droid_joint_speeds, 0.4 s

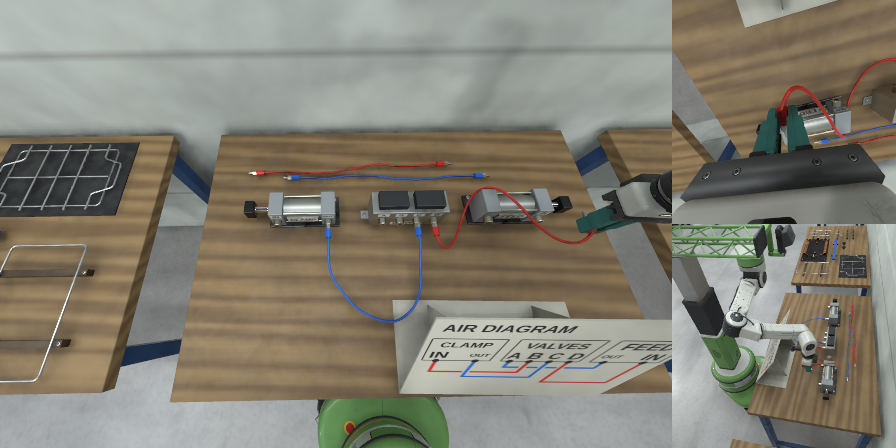R joints 91 94 -116 119 81 -66 33, 670 -312 1034, 0 0 -100, 5 100 0, 14. Torso joints 587. Base. Head 0 69. Camera 498 195 1482, 36 0 -93, 0 -100 0

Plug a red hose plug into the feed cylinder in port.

[-0.03, 0.10, 0.16, 0.11, 0.14, -0.11, 0.15, 1.00, 0.000, 0.000, 0.000, 0.000, 0.00, 0.00]
